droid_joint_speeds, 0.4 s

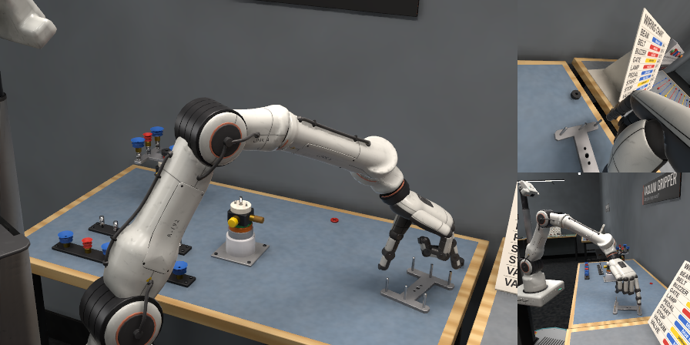R joints 6 25 90 -43 42 42, 747 -129 74, -1 -1 -100, 79 -61 0, 100, tips 22 -16 175, 22 148 176, 9 62 105, -14 57 94, -30 55 84. Torso joints 405. Camera -455 -955 917, 60 69 -41, 76 -65 1

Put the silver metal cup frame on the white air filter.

[0.17, -0.04, 0.05, 0.92, -0.36, -1.30, 0.27, 0.000, 0.000, 0.000, 0.000, 0.000, 0.000, 0.000, 0.000, 0.000, 0.000, 0.000, 0.000, 0.000, 0.000, 0.000, 0.000]
